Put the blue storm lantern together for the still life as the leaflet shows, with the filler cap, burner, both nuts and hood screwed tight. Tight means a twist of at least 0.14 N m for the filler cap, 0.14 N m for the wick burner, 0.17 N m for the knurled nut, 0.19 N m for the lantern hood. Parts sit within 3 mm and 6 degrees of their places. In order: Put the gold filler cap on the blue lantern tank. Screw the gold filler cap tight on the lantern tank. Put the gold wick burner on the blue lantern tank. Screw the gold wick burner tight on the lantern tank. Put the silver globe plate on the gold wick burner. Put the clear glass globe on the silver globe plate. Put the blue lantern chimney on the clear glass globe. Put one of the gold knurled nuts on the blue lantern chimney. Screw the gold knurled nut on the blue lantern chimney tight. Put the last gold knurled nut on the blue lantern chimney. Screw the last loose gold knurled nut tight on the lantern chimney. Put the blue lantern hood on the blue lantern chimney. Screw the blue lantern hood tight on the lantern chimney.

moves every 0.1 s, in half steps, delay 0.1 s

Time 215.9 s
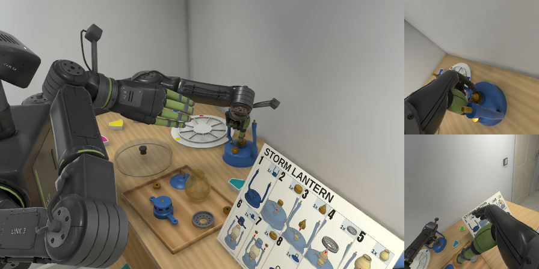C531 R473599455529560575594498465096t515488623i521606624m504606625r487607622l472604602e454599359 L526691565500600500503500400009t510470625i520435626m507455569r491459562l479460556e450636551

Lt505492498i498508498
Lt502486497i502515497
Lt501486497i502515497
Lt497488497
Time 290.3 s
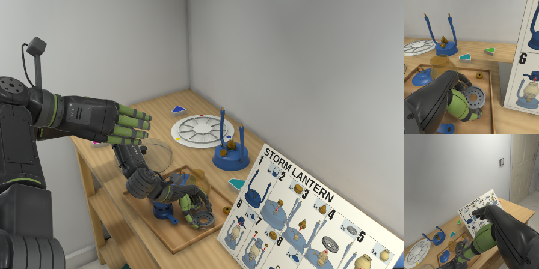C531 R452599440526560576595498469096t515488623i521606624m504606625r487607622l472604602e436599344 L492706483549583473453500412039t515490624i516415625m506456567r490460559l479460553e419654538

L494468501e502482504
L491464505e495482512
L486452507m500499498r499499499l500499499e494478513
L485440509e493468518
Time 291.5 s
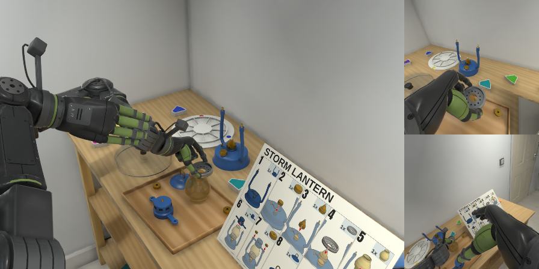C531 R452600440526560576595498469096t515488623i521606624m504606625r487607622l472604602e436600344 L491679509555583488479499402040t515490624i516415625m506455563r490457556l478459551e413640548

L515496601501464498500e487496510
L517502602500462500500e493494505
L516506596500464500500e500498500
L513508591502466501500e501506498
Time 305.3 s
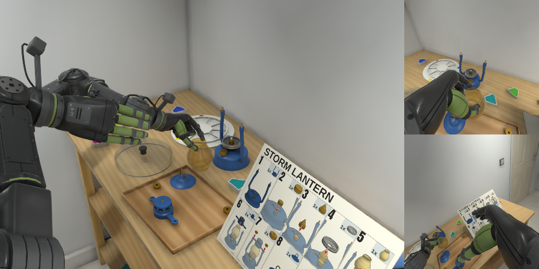C531 R452599440526560576595498469096t515488623i521606624m504606625r487607622l472604602e436599344 L490669528561576477466500406026t515480625i516424625m506455563r490458556l478458551e392638561

L527464590
L525468580501498498500
L526474566
L538482555500498500500
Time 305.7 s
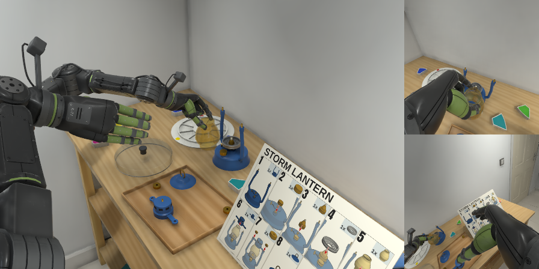C531 R452599440526560576595498469096t515488623i521606624m504606625r487607622l472604602e436599344 L497663547562575478467500406026t515480625i516424625m506455563r490458556l478458551e388635562

L548492542
L550498534501498498500
L547502528
L540504520
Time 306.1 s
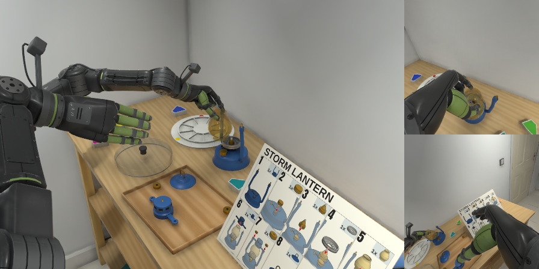C531 R452599440526560576595498469096t515488623i521606624m504606625r487607622l472604602e436599344 L508662557562575479467500405026t515480625i516424625m506455563r490458556l478458551e395635559

L536504516
L527502512
L519500508
L510498503
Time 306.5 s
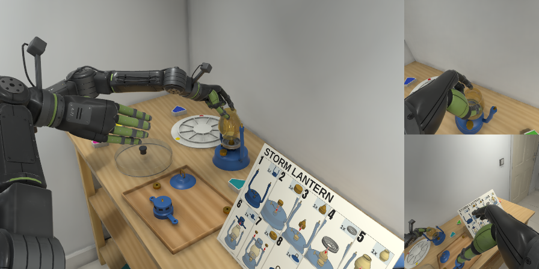C531 R452599440526560576595498469096t515488623i521606624m504606625r487607622l472604602e436599344 L515664560562575479468500405026t515480625i516424625m506455563r490458556l478458551e400636557

hold
L497496497
hold
hold
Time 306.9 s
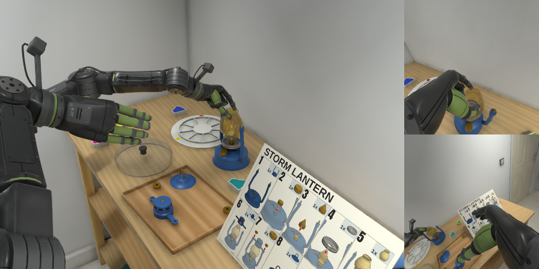C531 R452599440526560576595498469096t515488623i521606624m504606625r487607622l472604602e436599344 L516664561562575479468500405026t515480625i516424625m506455563r490458556l478458551e401636556

hold
L500506497
L498514499
L500514500e504500498
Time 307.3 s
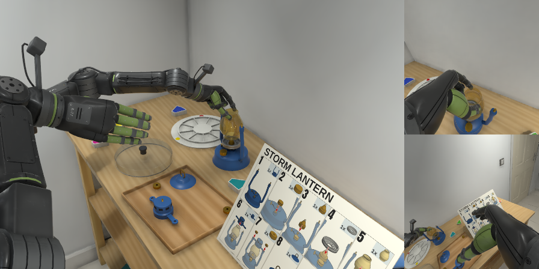C531 R452599440526560576595498469096t515488623i521606624m504606625r487607622l472604602e436599344 L516666561562575479468500405026t515480625i516424625m506455563r490458556l478458551e401637556

L500512500t502487498i500512498r500499500e504498498
L500510500
L497510500
hold
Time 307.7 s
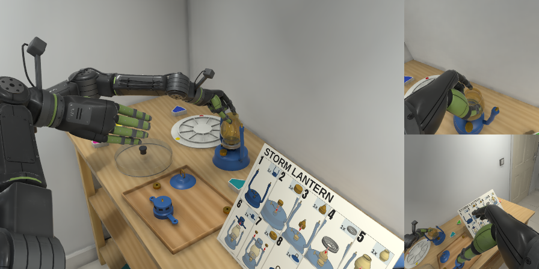C531 R452600440526560576595498469096t515488623i521606624m504606625r487607622l472604602e436599343 L516669561562575479468500405026t515480625i514424625m506455563r490457556l478458551e401636556

hold
hold
hold
hold
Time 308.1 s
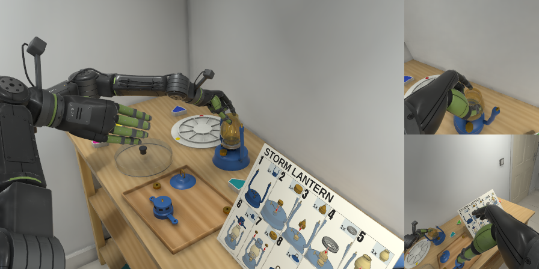C531 R452599440526560576595498469096t515488623i521606624m504606625r487607622l472604602e436599343 L516669561562575479468500405026t516480625i514424625m506455563r490457556l478458551e401637556

hold
L500498497
L500502497
L498504499
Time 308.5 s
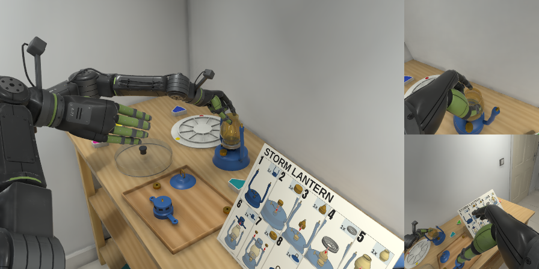C531 R452599440526560576595498469096t515488623i521606624m504606625r487607622l472604602e436599343 L516669561562575479468500405026t516480625i514424625m506455563r490457556l478458551e401637556

L497504497t500488497
L497502497
L497504497
L498506499
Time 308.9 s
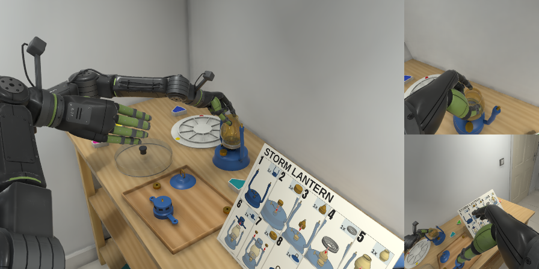C531 R452599440526560576595498469096t515488623i521606624m504606625r487607622l472604602e436599343 L516671561563575479468500405026t515480624i514424625m506455563r490457556l478458551e401637556

L498496499
hold
L500496497
hold
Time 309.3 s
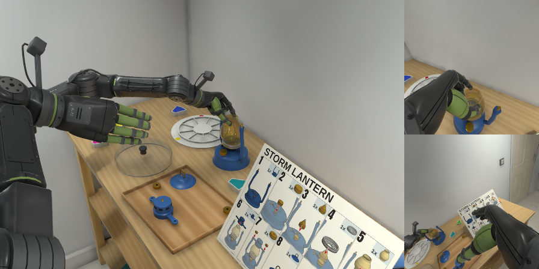C531 R452599440526560576595498469096t515488623i521606624m504606625r487607622l472604602e436599344 L516671561562575479468500405026t515480624i514424625m506455563r490457556l478458551e401637556

hold
hold
hold
L501496498
L504498498t499488498i502512498
